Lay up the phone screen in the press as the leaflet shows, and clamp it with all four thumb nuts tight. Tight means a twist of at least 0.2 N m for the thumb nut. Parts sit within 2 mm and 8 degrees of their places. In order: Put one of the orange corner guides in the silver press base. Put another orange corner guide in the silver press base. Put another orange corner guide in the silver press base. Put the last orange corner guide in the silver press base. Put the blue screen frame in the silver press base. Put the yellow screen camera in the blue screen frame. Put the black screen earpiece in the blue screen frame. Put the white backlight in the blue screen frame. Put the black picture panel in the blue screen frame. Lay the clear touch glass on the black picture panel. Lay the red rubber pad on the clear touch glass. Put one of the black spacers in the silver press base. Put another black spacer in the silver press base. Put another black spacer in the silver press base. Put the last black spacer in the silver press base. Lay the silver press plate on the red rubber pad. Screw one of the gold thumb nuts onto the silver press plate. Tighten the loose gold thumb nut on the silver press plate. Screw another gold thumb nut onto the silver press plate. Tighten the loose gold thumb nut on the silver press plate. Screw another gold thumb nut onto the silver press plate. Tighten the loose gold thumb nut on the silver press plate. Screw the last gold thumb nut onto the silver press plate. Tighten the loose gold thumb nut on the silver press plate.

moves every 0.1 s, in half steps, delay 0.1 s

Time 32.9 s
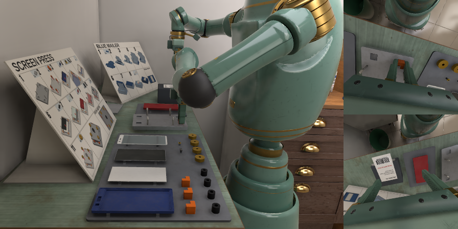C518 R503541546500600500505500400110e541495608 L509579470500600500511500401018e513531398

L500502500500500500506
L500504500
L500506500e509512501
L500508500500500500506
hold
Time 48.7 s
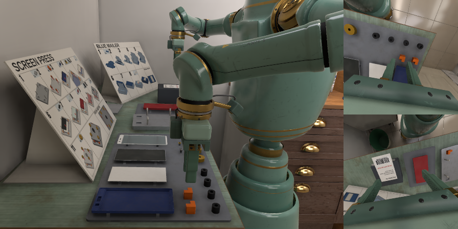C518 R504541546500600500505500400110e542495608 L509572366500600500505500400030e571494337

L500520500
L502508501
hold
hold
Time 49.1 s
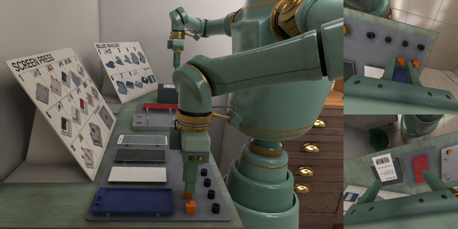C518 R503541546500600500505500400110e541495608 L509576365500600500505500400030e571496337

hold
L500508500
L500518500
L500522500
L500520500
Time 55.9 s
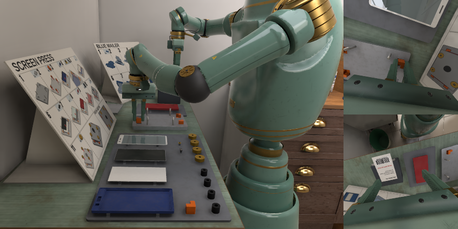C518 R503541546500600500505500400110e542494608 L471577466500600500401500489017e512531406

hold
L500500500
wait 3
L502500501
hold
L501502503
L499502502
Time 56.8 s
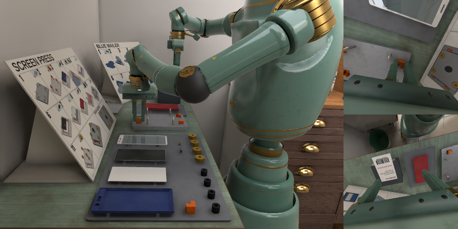C518 R503541546500600500505500400110e542494608 L471578466500600500401500489017e512531406

hold
L500502500
hold
L501504498
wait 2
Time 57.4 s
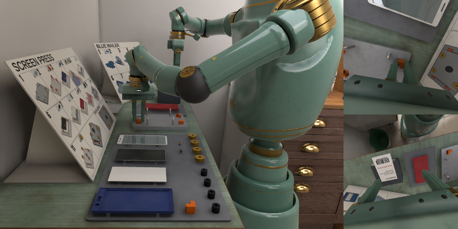C518 R504541546500600500505500400110e542494608 L471578466500600501401500489017e512531407

hold
L502504497
hold
hold
L501500498
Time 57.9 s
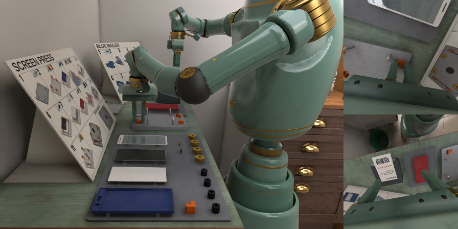C518 R503541547500600500505500400110e542495608 L471579466500600501401500489017e512532406

hold
L501502498
hold
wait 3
L501500498498500499514
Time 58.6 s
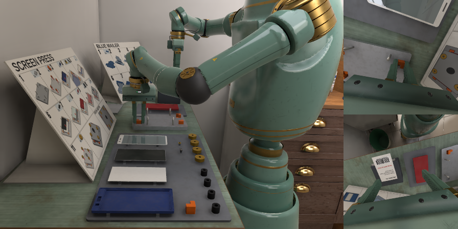C518 R503541547500600500505500400110e542494608 L471579466500600501401500489017e512532407

L502500497498500499510
hold
L502498501
hold
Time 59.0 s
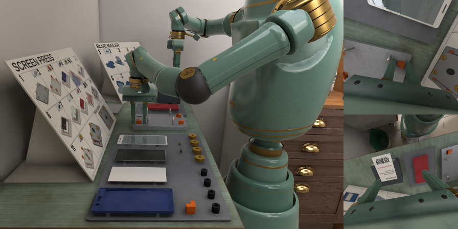C518 R503541546500600500505500400110e541494608 L471579465500600500401500489027e512532407

hold
hold
L498482499
L499464497
L501446496502502501500
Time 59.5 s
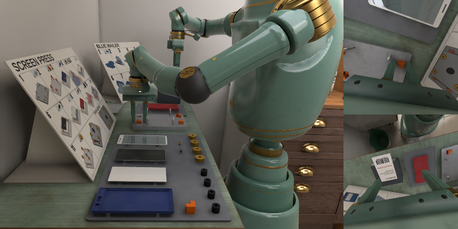C518 R503541546500600500505500400110e542495608 L471578466500600500401500489027e511531407

L504436491500506500500
L515452464500516500500
L525474435500526500500e513498434
L533492419500534500500e527510424
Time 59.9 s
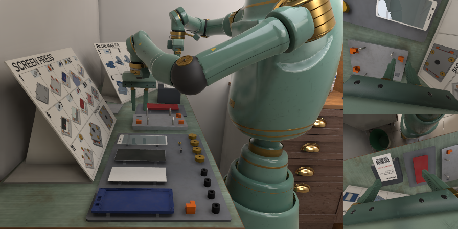C518 R503541547500600500505500400110e542494608 L472566462499600500400499495027e509525401

L534500414498536499500e533510423
L530504412498538499500e539510425
L528504413499538497500e544510428
L532504410499538497500e548508429
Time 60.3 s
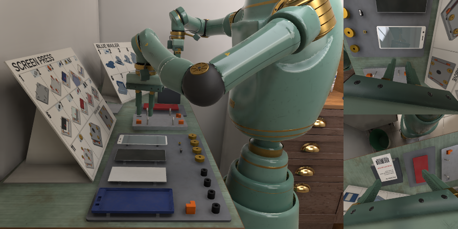C518 R503541547500600500505500400110e542495608 L479565444499600500402499521027e516527384

L534502410498536499500e555506429
L533500411498536499500
L532498413498538499500
L532498413500538500500
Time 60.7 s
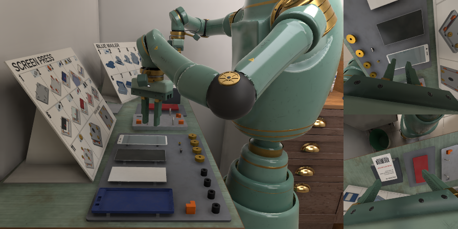C518 R503541546500600500505500400110e542495608 L485566425499600500412499547027e527528369

L535498413500536500500
L533500416498536499500e567496451
L530502416498536499500e567496458
L532502413498536499500e571488459
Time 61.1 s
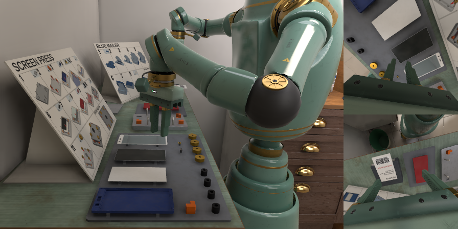C518 R503541546500600500505500400110e542495608 L492565406499600501428499570027e542527356

L534500410498536499500e574480458
L534498410498536499500e575474461
L532496413500536500500
L531496415500538500500
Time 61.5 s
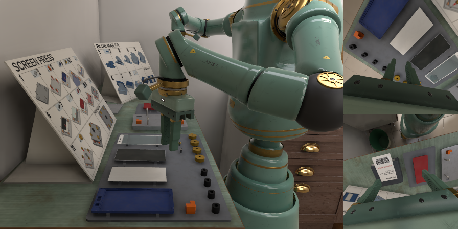C518 R503541546500600500505500400110e542495608 L499565387500600500450500587027e558523347

L529496414498538499500
L529500414498536499500e559464480
L528508415500536500500e557482490
L526520426500532500500e550504500
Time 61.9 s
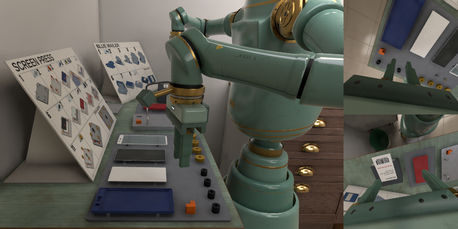C518 R503541546500600500505500400110e542495608 L505565368500600501476499597027e572514341

L524528439498526499500e539522510
L516538465498514499500
L508542488
L501534498
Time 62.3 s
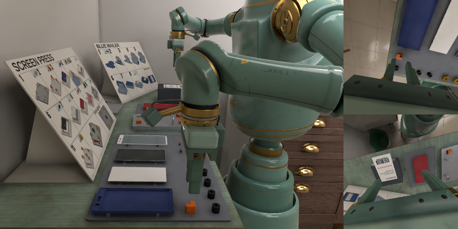C518 R504541546500600500505500400110e542494608 L510571355500600501494499600027e581518342

L497522501
hold
L499502502500502500500
hold
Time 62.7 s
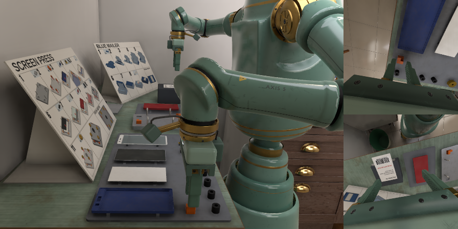C518 R503541546500600500505500400110e542494608 L510576355500600501494500600027e581522344

hold
L500510500
L498518499
L499520497
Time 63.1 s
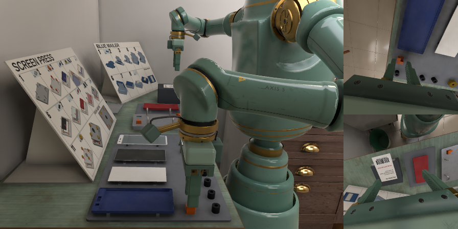C518 R503541546500600500505500400110e542494608 L509577355500600501495499600027e581522344

L501518498
L501510498
hold
hold
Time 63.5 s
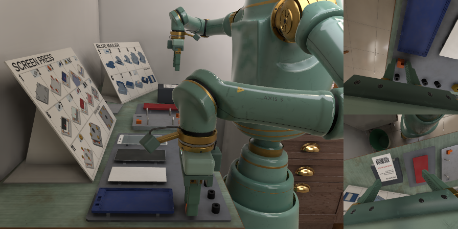C518 R503541546500600500505500400110e542494608 L509581354501600501495499600027e581525345

hold
L502500501500500500495
hold
hold
L500498500500500500495
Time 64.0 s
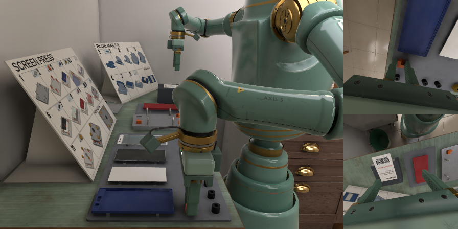C518 R503541546500600500505500400110e542494608 L509581354500600501495499600022e581525345

hold
L500500500499500502495
hold
L500498500500500500495
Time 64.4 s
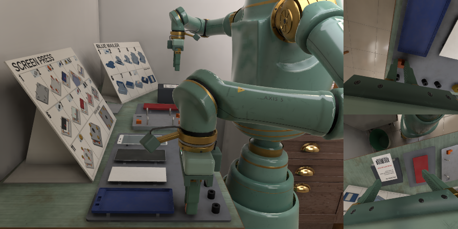C518 R503541546500600500505500400110e542494608 L509581354500600500495500600017e581525345

hold
hold
hold
L501482498
L499462497e498478489
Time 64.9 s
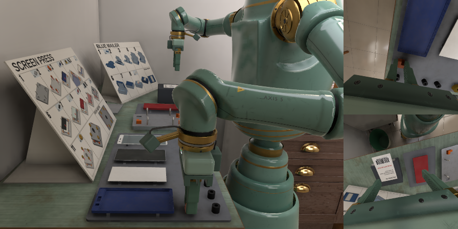C518 R503541546500600500505500400110e542494608 L509581354500600500495500600017e581525345

L500446500500498500500e495466482
L501442506500494500500e495456479
L495454521501482498500e485456483
L488472540501470498500
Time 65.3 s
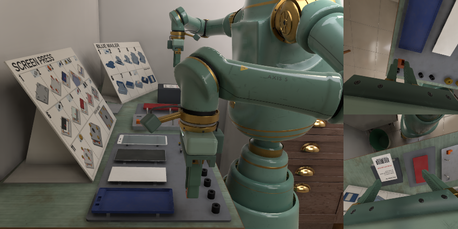C518 R503541546500600500505500400110e541495608 L509570354500600500493500600017e581518342

L485486550500464500500
L485496555500464500500
L482498555502464501500
L481498553502464501500
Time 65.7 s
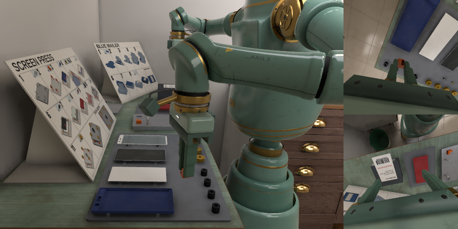C518 R503541546500600500505500400110e542494608 L506567364501600499468501595017e574512340

L483500554502462501500
L485500555500462500500
L483498554500464500500
L482496555502464501500
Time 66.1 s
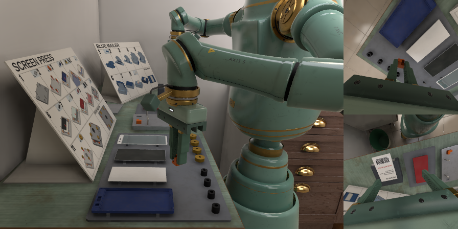C518 R503541546500600500505500400110e541494608 L502567376500600500443500582017e566517343

L483498554502464501500
L484498552500464500500
L484498552500462500500e457522521
L483498551500462500500e458520523
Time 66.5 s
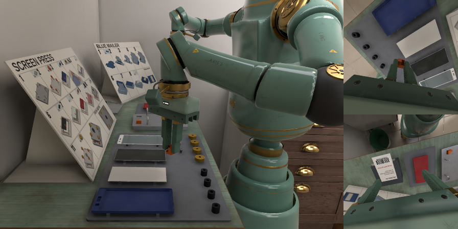C518 R503541546500600500505500400110e542494608 L499566388500600500423500564017e557521346

L483498551500464500500e457514524
L483496551502464501500
L485498550502462501500
L485498550500462500500
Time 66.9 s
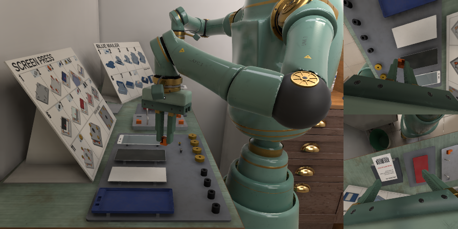C518 R503541546500600500505500400110e542494608 L495566399500600500408500540017e548525352

L484500552500464500500
L486500553500464500500
L487500552502464501500
L485500550502462501500
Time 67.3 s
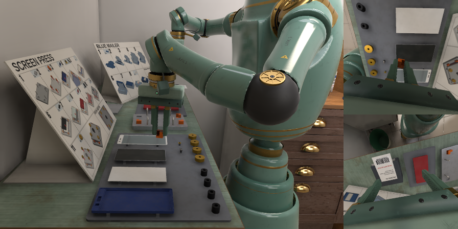C518 R503541546500600500505500400110e541494608 L491566411500600500401500513017e538525357

L484500552500462500500
L486498553500464500500e458504537
L486496553502464501500e463504538
L487498552502464501500e464498536
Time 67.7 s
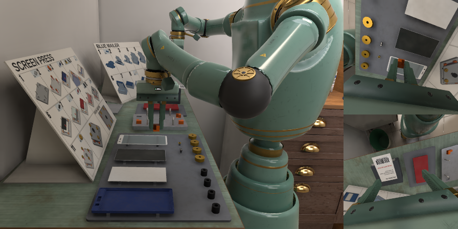C518 R503541546500600500505500400110e541495608 L488566422500600500401500484017e529526365

L487498552500464500500e465496537
L486498553500462500500
L486498553502462501500
L489498553502464501500
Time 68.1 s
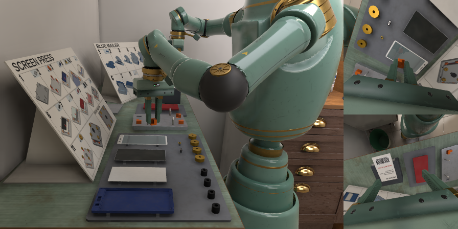C518 R503541546500600500505500400110e541495608 L485566434500600500410500457017e521525373

L487496552500464500500
L483496554500464500500
L482498555502464501500e473498547
L482500555502462501500e476500549
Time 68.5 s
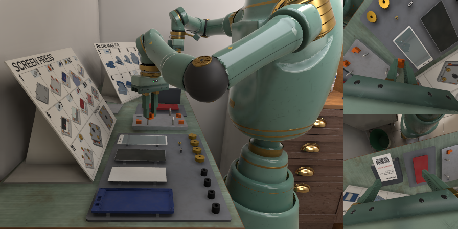C518 R503541546500600500505500400110e541495608 L482565445500600499425500434017e514523382

L484500552500462500500e478496548
L484500549500464500500
L485500550502464501500
L484498552502464501500
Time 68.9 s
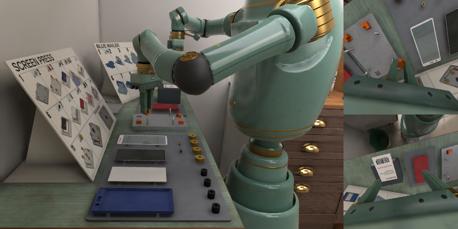C518 R503541546500600500505500400110e541495608 L478566457501600499447500415017e509522393

L483498554502464501500
L481498553501464503500
L484500552499464502500
L486502553500464500500
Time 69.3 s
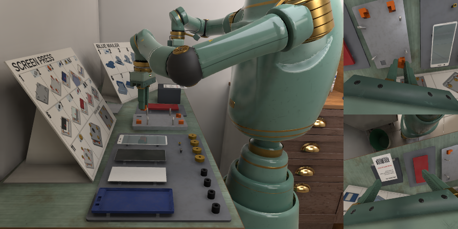C518 R503541547500600500505500400110e541495608 L474566469500600500472500404017e505519404

L484500552502464501500e496496555
L484502549502464501500
L488514540502470501500
L487528530501478503500
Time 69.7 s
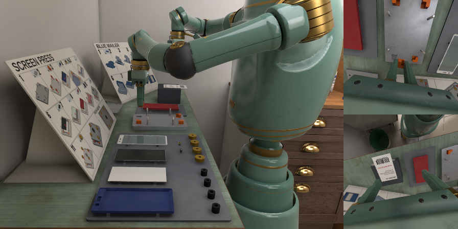C518 R503541547500600500505500400110e541494608 L471566480501600500499500400017e504517416

L493536517502488501500
L498534506
L502524501
L503514499499500502500
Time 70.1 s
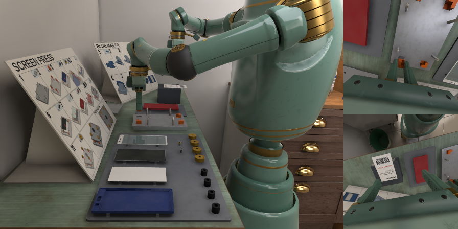C518 R503541547500600500505500400110e541494608 L469573484500600500510500401017e506520422

hold
hold
hold
hold
hold
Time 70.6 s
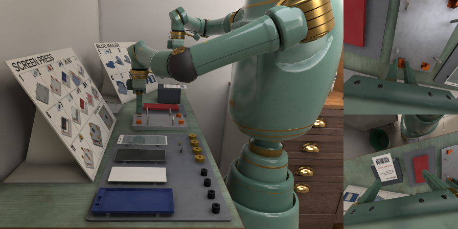C518 R503541546500600500505500400110e542494608 L469575484500600500511500401017e506521422

L500502500
L503506499
L503508499
L501506498
L501504498
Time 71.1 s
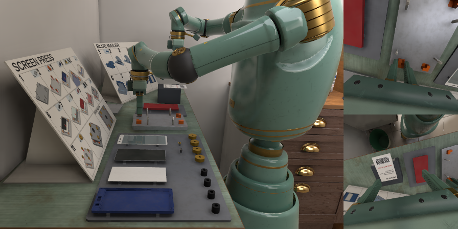C518 R503541547500600500505500400110e542494608 L469577484500600500510500401017e506522422

hold
hold
L500498500
hold
hold
L500498500
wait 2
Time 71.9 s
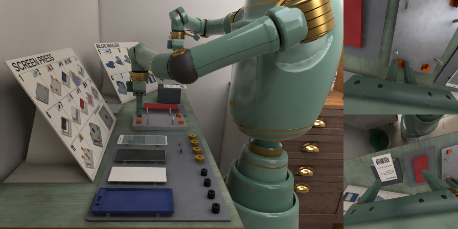C518 R503541547500600500505500400110e542494608 L469577484500600500510500401017e507522422

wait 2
L501502498
hold
L500504500
L500504500
L500504500
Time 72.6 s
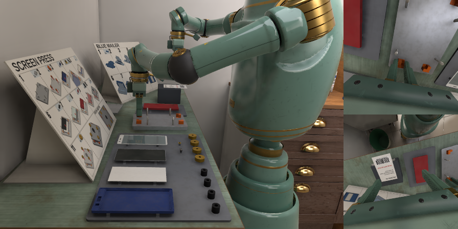C518 R503541546500600500505500400110e542494608 L469578484500600500511500401017e507522422

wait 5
L500502500
L500504500
hold
L498506499
hold
hold
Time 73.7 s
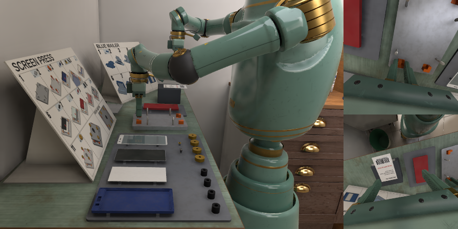C518 R503541546500600500505500400110e542494608 L469579484500600500510500401017e507522423

hold
hold
hold
L500502500
L503506499
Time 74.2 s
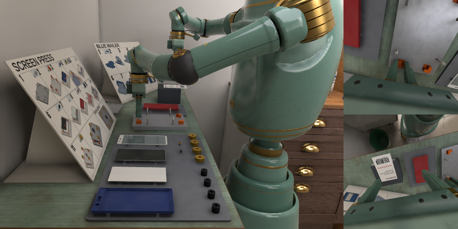C518 R503541547500600500505500400110e542494608 L469579484500600500510500401017e507523423

hold
hold
hold
L500504500501500498514
L500504500501500498512
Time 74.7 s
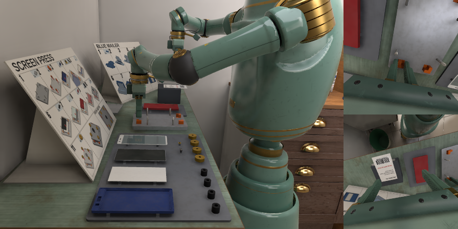C518 R503541547500600500505500400110e542494608 L469579484500600500510500401017e507523423

hold
hold
hold
hold
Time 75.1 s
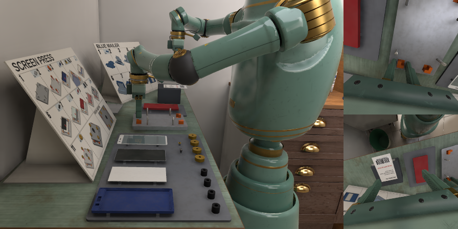C518 R503541546500600500505500400110e542494608 L469580484500600500510500401029e507523423

hold
hold
L503484499
L504466501
L503446499
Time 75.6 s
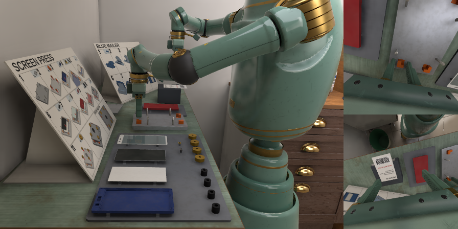C518 R503541547500600500505500400110e542495608 L469577484500600500510500401029e507523422

L500438493500500500504
L500446464
L504464433500500500505
L507482411
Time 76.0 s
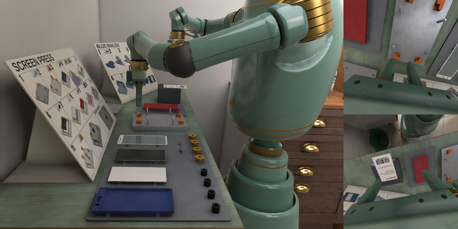C518 R503541547500600500505500400110e542494608 L469566479499600500510500401038e504517417

L511494399498502499505
L512500400e520510410
L513502402499502497504
L514502401
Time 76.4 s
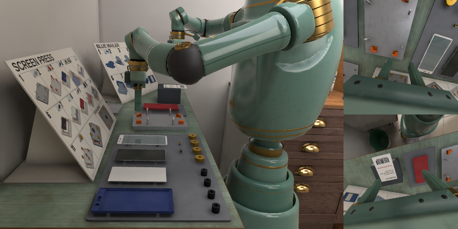C518 R503541547500600500505500400110e542495608 L471565458499600500509500400047e506517398

L513500398498500499505
L515500399
L515502399498502499505e546504425
L514504401
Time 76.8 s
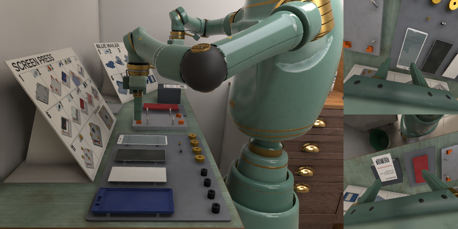C518 R503541546500600500505500400110e542495608 L474565437499600500509500400057e513517379

L514506404498502499505
L512506404
L509504400500500500505
L509502397
